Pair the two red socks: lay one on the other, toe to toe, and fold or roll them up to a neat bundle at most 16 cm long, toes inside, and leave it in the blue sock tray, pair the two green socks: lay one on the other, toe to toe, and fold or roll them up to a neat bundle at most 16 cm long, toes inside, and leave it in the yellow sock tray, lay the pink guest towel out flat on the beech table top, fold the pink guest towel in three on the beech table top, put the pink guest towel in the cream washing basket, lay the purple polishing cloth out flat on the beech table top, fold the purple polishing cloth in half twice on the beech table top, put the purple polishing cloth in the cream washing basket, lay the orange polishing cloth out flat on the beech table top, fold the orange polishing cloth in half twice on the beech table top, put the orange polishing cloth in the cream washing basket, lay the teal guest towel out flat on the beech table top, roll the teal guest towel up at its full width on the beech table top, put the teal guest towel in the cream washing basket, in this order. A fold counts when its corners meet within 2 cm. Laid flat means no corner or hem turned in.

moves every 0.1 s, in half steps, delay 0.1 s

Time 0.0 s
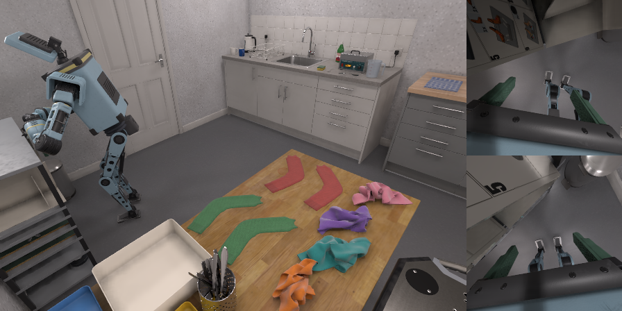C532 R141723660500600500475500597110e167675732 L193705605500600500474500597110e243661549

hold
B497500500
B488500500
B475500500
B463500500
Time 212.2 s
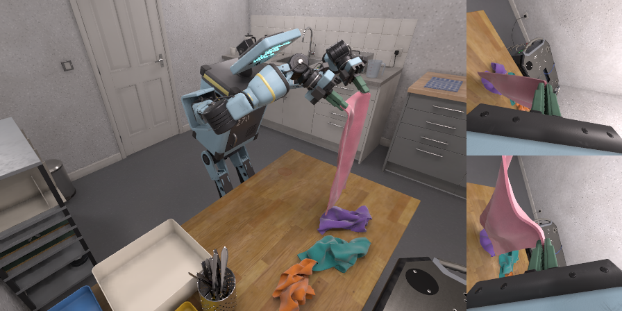C532 R594585452574557466539421453003e487587449 L627586486535557426492423437003e630596589

B500505500
B499506500
B499507500
B499508500
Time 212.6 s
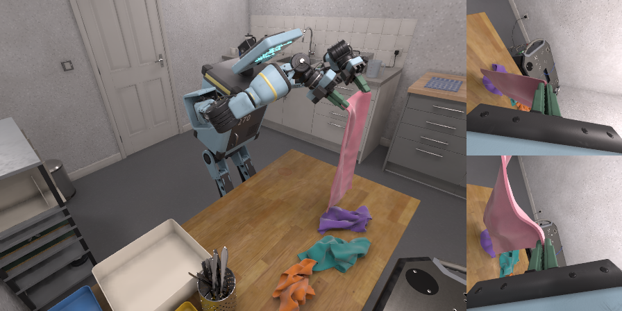C532 R595585454574557466539421453003e489587451 L629586488535557426492423437003e632596590

B499508500
B499509500
B500509500
B500509501
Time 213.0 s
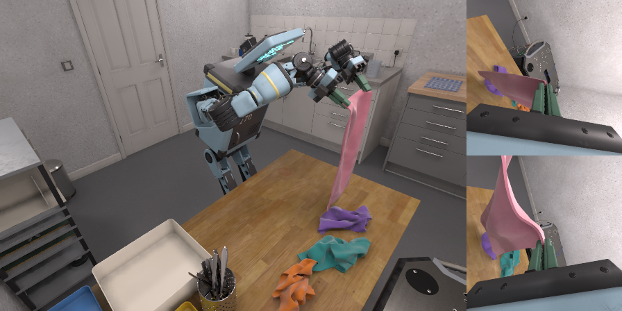C532 R598585457574557466539421453003e491587454 L631586491535557426492423437003e634596593

B499510501
B499511500
B499511500
B499511500
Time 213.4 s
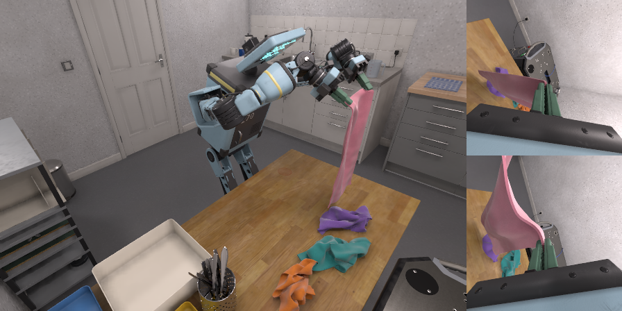C532 R601585461574557466539421454003e494587457 L634586495535557426492423437003e637596596

B499511500
B499511500
B499510501
B499510501
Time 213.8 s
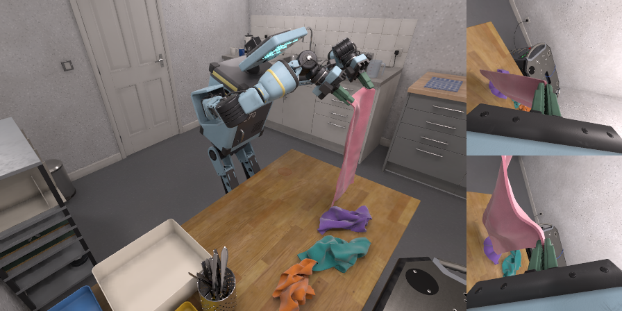C532 R604585464574557466539421454003e497587461 L638586498535557426492423437003e640596600

B499510500
B499510500
B499510500
B499509500
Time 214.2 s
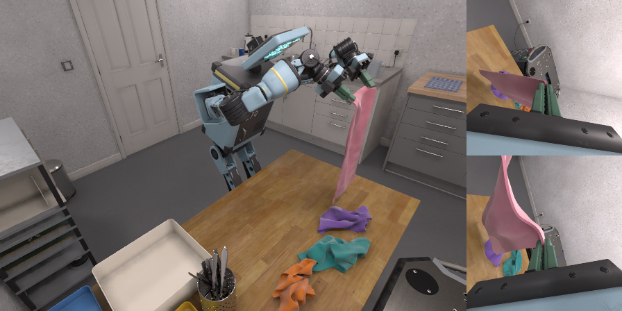C532 R607585468575557466540421454003e500587464 L640586502535557426492423437003e642596604

B499509500
B499508501
B500507501
B500506500
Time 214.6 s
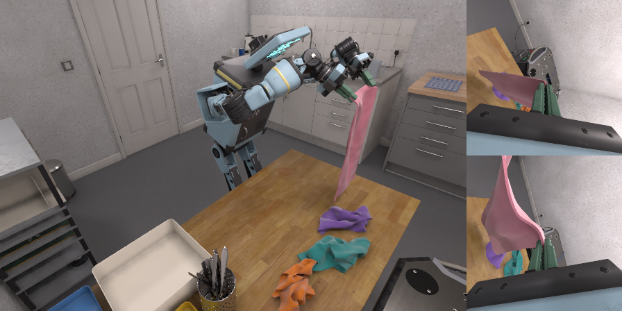C532 R609585471575557466540421454003e502587467 L643586505535557426493423437003e645596607

B500506500
B499505500
B499504500
hold
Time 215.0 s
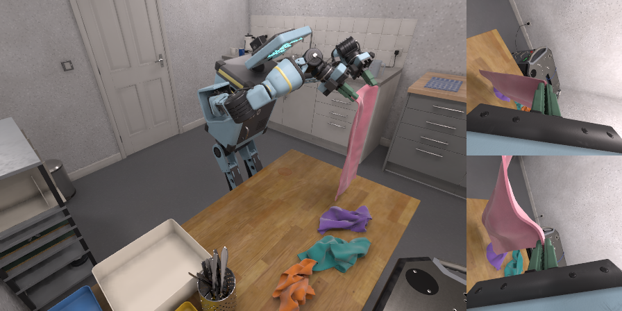C532 R611585472575557466540421454003e504587469 L645586507535557426493423437003e647596609

B500502500
hold
hold
hold
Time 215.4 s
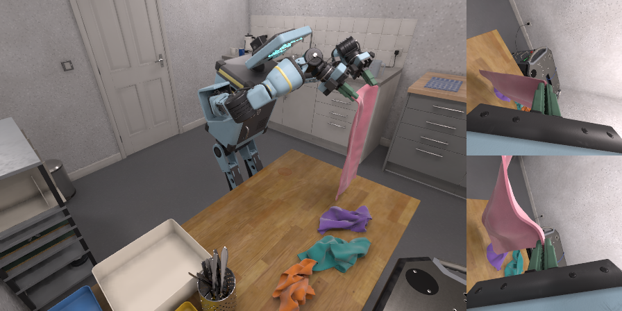C532 R611585473575557466540421454003e505587470 L645586507535557426493423437003e647596609

hold
hold
hold
hold
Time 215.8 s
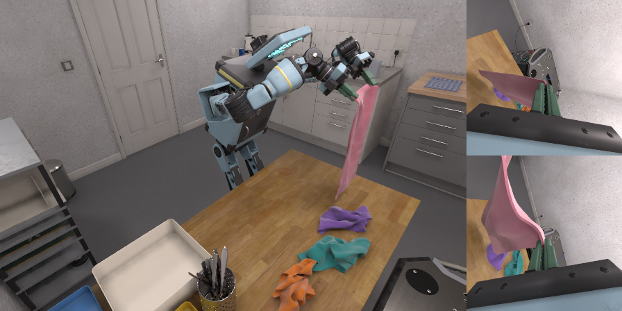C532 R611585473575557466540421454003e505587470 L645586507535557426493423437003e647596609

hold
hold
hold
hold
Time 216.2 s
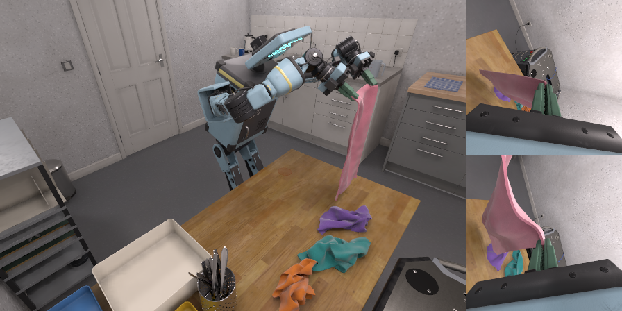C532 R611585473575557466540421454003e505587470 L645586507535557426493423437003e647596609

hold
hold
hold
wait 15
R508500502499502502500 L507498504
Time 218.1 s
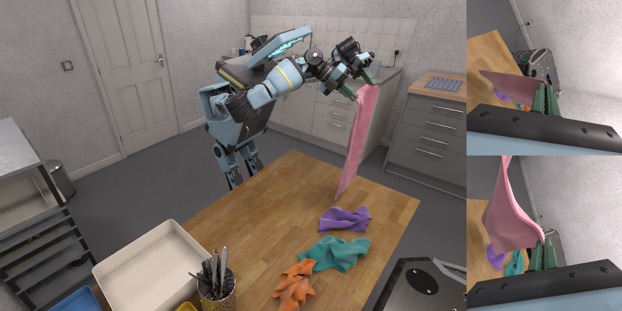C532 R611585473575557466540421454003e505587470 L645586507535557426493423437003e647596609

R515500506 L517498507502500501500
R522502510498502503500 L525498510
R525504510498504503500 L528498512502500501500
R529506510497504501500 L531500511
